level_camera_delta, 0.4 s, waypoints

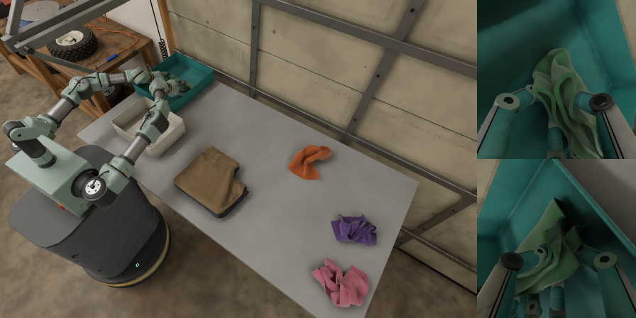R -346 1088 1238, 29 66 70, -21 75 -62, 17, tips 0 -15 149, 13 11 147, -14 10 147. L -427 1091 1307, 48 66 58, 43 -75 50, 16, tips 0 14 149, 13 -10 147, -13 -10 147. Base. Camera 1959, 0 83 56, 100 0 0

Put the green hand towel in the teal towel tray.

R493512486494500503485t500507497i501498500m500498499 L491513488495500504485t500495498i500503500m500502500 B500500500
